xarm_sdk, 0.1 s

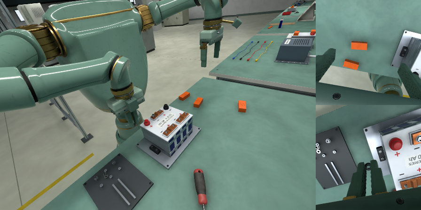R 317 -142 174, 0 0 -100, 10 100 0, 10. L 412 259 284, 0 0 -100, 0 -100 0, 110. Base. Camera 680 -335 504, -61 55 -57, 73 66 -15
right.set_servo_cartesian([316.9, -142.0, 173.8, -180.0, 0.0, 174.5])
right.set_gripper_position(74)
left.set_servo_cartesian([412.2, 258.8, 283.8, -180.0, 0.0, 0.0])
left.set_gripper_position(850)
base.move(0.0, 0.0, 0.0)

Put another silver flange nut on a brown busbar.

right.set_servo_cartesian([316.6, -118.3, 177.4, -180.4, 0.1, 189.5])
right.set_gripper_position(58)
left.set_servo_cartesian([412.2, 258.7, 283.8, -180.0, 0.0, 0.0])
